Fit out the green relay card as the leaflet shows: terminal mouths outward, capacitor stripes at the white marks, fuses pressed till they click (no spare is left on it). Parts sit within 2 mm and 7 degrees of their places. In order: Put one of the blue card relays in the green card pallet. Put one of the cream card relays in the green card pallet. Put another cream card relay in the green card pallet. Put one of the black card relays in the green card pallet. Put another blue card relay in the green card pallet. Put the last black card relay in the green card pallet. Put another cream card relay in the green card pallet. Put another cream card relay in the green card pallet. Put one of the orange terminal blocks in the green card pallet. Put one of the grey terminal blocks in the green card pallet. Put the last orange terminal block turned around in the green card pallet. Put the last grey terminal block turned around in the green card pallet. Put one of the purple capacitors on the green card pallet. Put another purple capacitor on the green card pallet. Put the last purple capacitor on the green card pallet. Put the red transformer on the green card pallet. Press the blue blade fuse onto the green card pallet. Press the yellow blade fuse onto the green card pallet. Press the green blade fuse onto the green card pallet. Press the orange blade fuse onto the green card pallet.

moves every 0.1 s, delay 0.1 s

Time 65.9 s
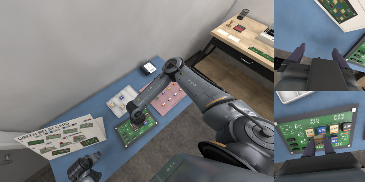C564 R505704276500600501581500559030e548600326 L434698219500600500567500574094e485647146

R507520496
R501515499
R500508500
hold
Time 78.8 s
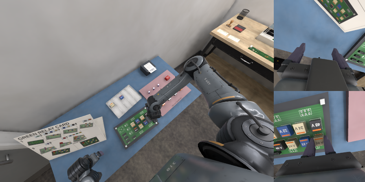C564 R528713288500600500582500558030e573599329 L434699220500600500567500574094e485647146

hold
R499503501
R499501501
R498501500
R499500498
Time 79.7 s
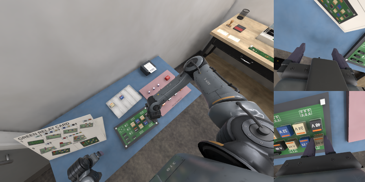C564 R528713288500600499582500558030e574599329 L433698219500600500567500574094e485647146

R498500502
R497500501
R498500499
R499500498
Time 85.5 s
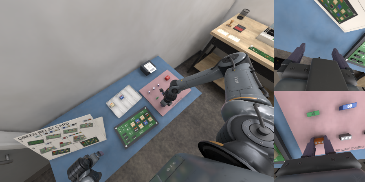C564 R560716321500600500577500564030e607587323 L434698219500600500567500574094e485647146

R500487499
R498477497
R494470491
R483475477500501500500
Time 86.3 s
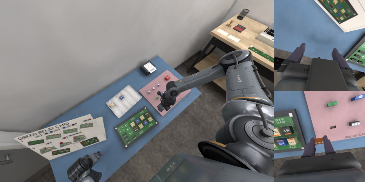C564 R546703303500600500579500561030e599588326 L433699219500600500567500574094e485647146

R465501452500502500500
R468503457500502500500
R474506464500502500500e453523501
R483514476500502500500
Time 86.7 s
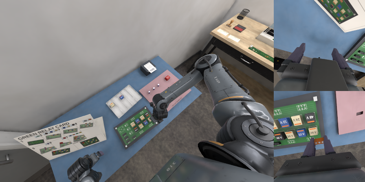C564 R532704282500600501581500559030e577599329 L433698219500600500567500574094e485647146

R491521487
R497519495
R499513499
R500507500
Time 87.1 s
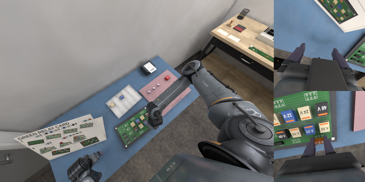C564 R528711277500600501582500558030e573605327 L434698219500600500567500574094e485647146

hold
hold
hold
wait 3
R500502501
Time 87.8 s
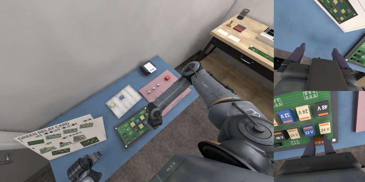C564 R528712277500600501582500558030e573605326 L434698219500600500567500574094e485647146

R500505501
R500506500
R500505499
hold
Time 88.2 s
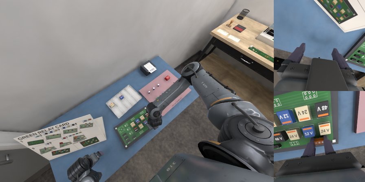C564 R528714277500600501582500558030e573606326 L434698220500600500567500574094e485647146

hold
R500503499
R500501499
R501501498499500500500
R501502497
R501503498
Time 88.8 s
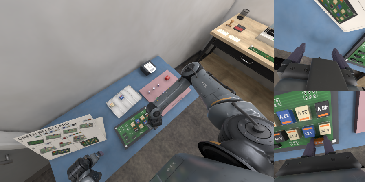C564 R528714277500600500582500558030e573606326 L434698220500600500567500574094e485647146

R501505498
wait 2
R501503498
R501501498
R502501498
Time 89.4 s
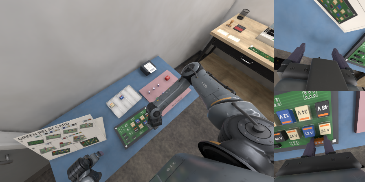C564 R528714277500600500582500558030e573606326 L434698219500600500567500574094e485647146

R502501499
R501500501
R500500501
R498500500
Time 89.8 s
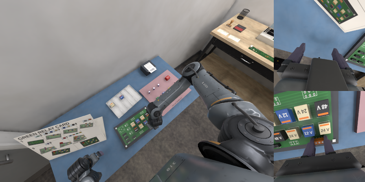C564 R529714277500600500582501558030e573606326 L434698219500600500567500574094e485647146

R498500499
R500500498
R501500497
R502500498
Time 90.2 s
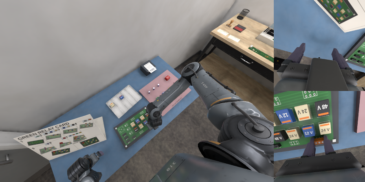C564 R528714277500600500582500558030e573606326 L434698220500600500567500574094e485647146

R502501500
R501503500
R500504500
R500503499
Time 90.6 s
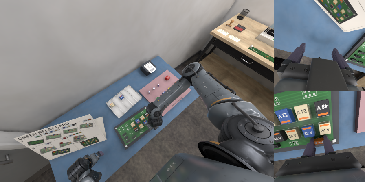C564 R529715277500600500582500558030e573606326 L434698220500600500567500574094e485647146

hold
hold
R500501499500500500510
R500501499500500500508
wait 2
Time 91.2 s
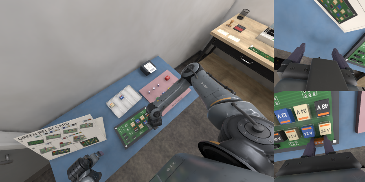C564 R529715277500600500582500558030e573607326 L434698220500600500567500574094e485647146

hold
hold
hold
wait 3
R500494501
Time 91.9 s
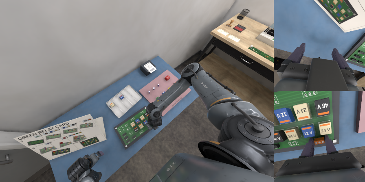C564 R529715277500600500582500558038e573607326 L434698219500600500567500574094e485647146

R500487501
R503478504e503486506
R509473510
R521480524500499499500
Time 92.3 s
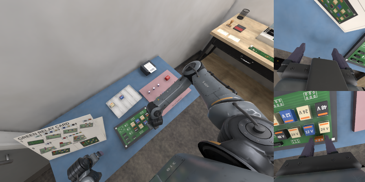C564 R529708278499600500582500558038e576601328 L433698219500600500567500574094e485647146

R532490537500498499508
R538497544
R538499546500498500500
R538500546
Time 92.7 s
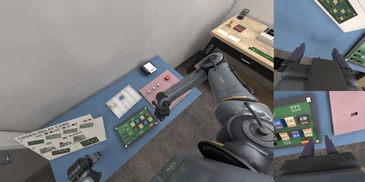C564 R544703295500600500580500559043e599589326 L434698219500600500567500574094e485647146

R538500545500498500500
R538500546500498500500e536480484
R538500546500498501500e529481485
R537501544500498500500e524487486
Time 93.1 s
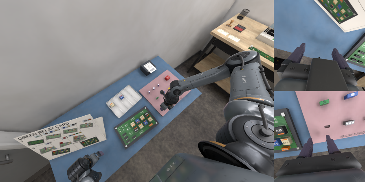C564 R560703315500600500579500562046e616580319 L434698219500600500567500574094e485647146

R535502541e517492489
R527509531500499500500
R518515522
R509516511
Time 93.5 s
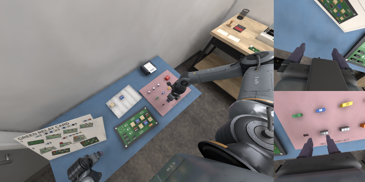C564 R574706332500600500577500564046e619579317 L434698220500600500567500574094e485647146

R503513504
R500507501
hold
R500500500
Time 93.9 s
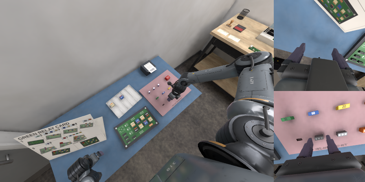C564 R576711333500600500577500564046e618581318 L434698219500600500567500574094e485647146

hold
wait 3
R500503500
R499506500
R499509500
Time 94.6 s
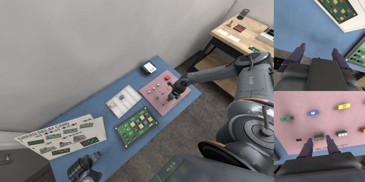C564 R575712333500600500577500564046e617582318 L434698219500600500567500574094e485647146

R500510500
R500509499
R499507500
hold
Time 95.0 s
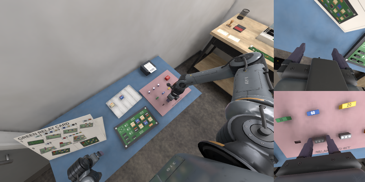C564 R575716333500600500577500564046e614584319 L434698219500600500567500574094e485647146

hold
R500500500501499500475
hold
R500500500500500500500
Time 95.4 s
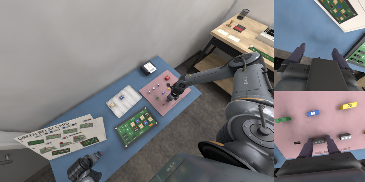C564 R575716333500600501577500564046e614584319 L434698219500600500567500574094e485647146

R500500500
hold
hold
hold
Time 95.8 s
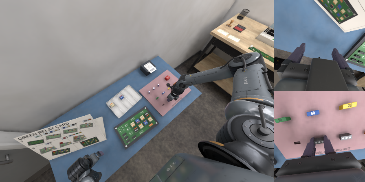C564 R575716333500600500577500564030e614584319 L434698219500600500567500574094e485647146

hold
R500494500
R500487499
R497476497
R492469492
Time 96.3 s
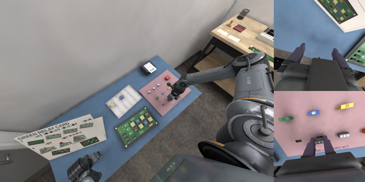C564 R575710333500600501577500564030e618581317 L434698219500600500567500574094e485647146

R480476478500501500500
R466486464
R459495457499501499500
R458499456499502499500
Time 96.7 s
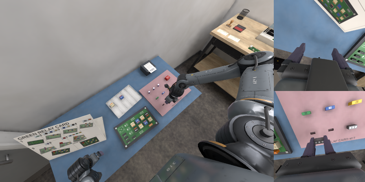C564 R562703319500600500578500563030e616581319 L433698219500600500567500574094e485647146

R458500455500502500500e466515519
R458500455e459517519
R458500455500501500500e452521517
R457501455e447525514
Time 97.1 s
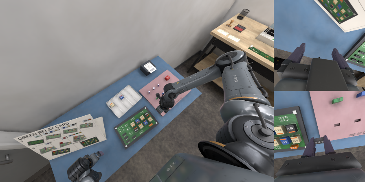C564 R543703299500600501579500561030e598589327 L434698220500600500567500574094e485647146

R457501455500502500500e442527510
R458500455e437526505
R458500455500501500500e433525499
R459501456500502500500
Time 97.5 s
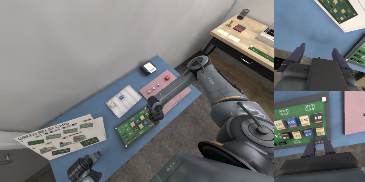C564 R524703279500600501580500560030e570601328 L434698220500600500567500574094e485647146

R463502461
R470506468
R480514478500501500500
R489521488
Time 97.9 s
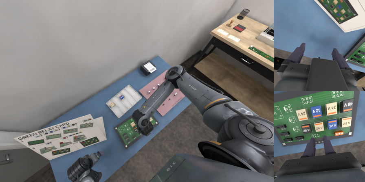C564 R511706264500600501582499558030e549611322 L433698219500600500567500574094e485647146

R495519495
R499514499
R500508501
hold
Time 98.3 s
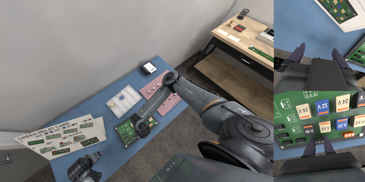C564 R509713263500600501582500558030e549614319 L434698219500600500567500574094e485647146

hold
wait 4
R500501501
R500503501
R501505500499500500500
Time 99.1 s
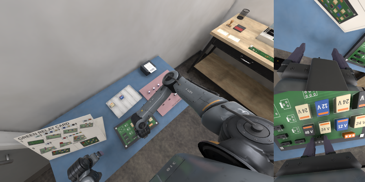C564 R510714263500600501582500558030e549614319 L434698219500600500567500574094e485647146

R500505500
R500503500
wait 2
R500501500500500500510
R500501500500500500508
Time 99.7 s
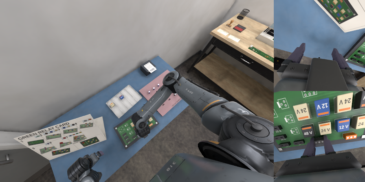C564 R510715263500600500582500558030e550615319 L434698219500600500567500574094e485647146

hold
hold
hold
R500499500
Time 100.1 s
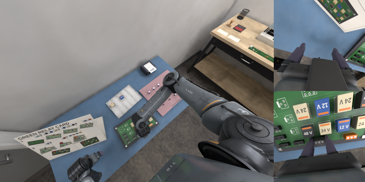C564 R510715263500600500582500558038e550615319 L434698219500600500567500574094e485647146

hold
R500500500
hold
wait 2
R500494500
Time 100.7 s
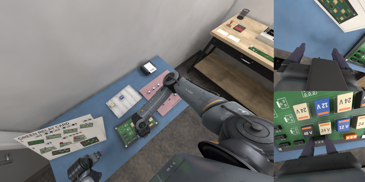C564 R510715263500600500582500558038e550615319 L434698219500600500567500574094e485647146

R501486501500501500500
R505477505500505500500
R512472512500511500500e512483513
R526480526500523500500
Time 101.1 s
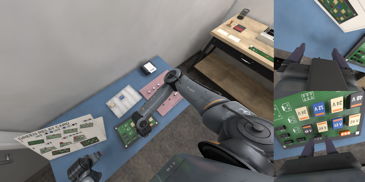C564 R512706266500600500586500550038e553610323 L434698219500600500567500574094e485647146

R538492538500534500508
R545498543500539499500
R545500544500540500500
R544501544500541500500
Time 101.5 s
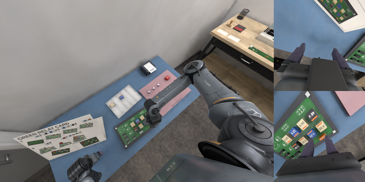C564 R530703284500600500600500496046e583601327 L433698219500600500567500574094e485647146

R545500543500541500500e564472491
R545500544500540500500
R545500545500540500500
R545501544500540500500
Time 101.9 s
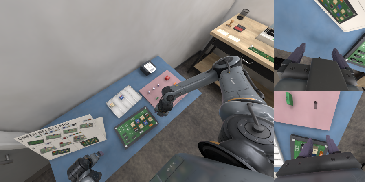C564 R550704304500600500578500437046e609590321 L434698220500600500567500574094e485647146

R544500544500540500500
R544500544500540500500
R544500544500540500500
R545500544500541500500
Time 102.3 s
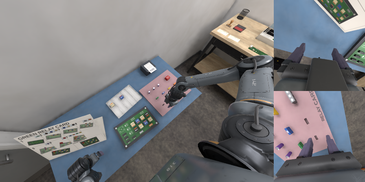C564 R570704324500600500526500403046e622581314 L434698219500600500567500574094e485647146

R545500544500541500500
R545500544500540500500
R544500544500540500500
R543500543500539500500
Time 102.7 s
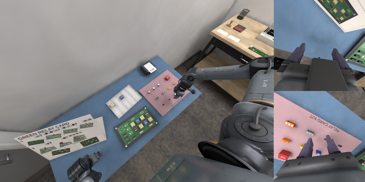C564 R590704344500600499464499407046e626578311 L434698219500600500567500574094e485647146

R541501541500537500500
R533508533500530499500
R523515522501521499500
R511517511501511500500e489509509
